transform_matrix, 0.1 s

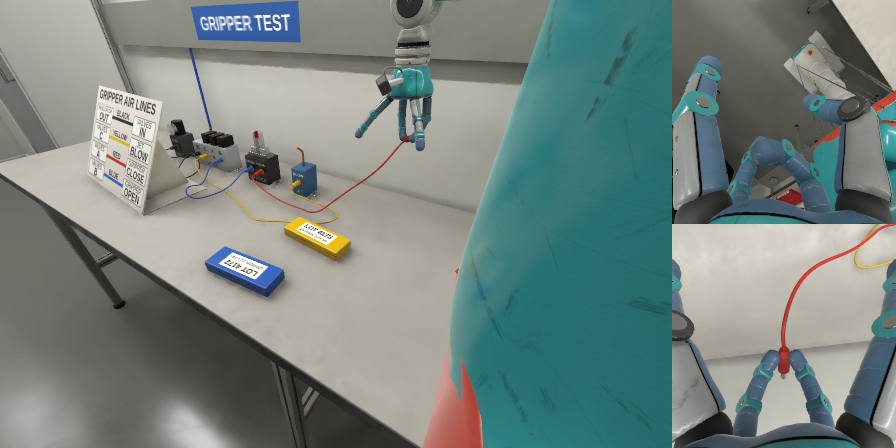R 306 -620 237, -5 -2 -100, 59 -81 -1, 96, tips 0 -95 109, 95 0 109, 0 15 125, -14 0 125. L 416 46 599, 0 0 -100, 0 -100 0, 50, tips 0 32 123, 73 0 123, 0 -32 123, 17 0 79. Base. Head -57 35. Camera 123 -74 414, 44 -69 -58, -84 -54 0
right matrix: 0.809 0.585 -0.055 0.306 0.585 -0.811 -0.023 -0.620 -0.058 -0.014 -0.998 0.237; gripper: 0.096; thumb: 0.000 -0.095 0.109; index: 0.095 0.000 0.109; middle: 0.000 0.015 0.125; ring: -0.014 0.000 0.125
left matrix: 1.000 -0.002 -0.002 0.416 -0.002 -1.000 0.000 0.046 -0.002 0.000 -1.000 0.599; gripper: 0.050; thumb: 0.000 0.032 0.123; index: 0.073 0.000 0.123; middle: 0.000 -0.032 0.123; ring: 0.017 0.000 0.079
base: 0.000 0.000 0.000
head: -0.999 0.618

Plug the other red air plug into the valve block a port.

right matrix: 0.800 0.597 -0.051 0.307 0.597 -0.802 -0.023 -0.620 -0.055 -0.012 -0.998 0.238; gripper: 0.081; thumb: 0.000 -0.095 0.108; index: 0.095 0.000 0.110; middle: 0.000 0.002 0.119; ring: -0.002 0.000 0.119
left gripper: 0.049; middle: 0.000 -0.031 0.123
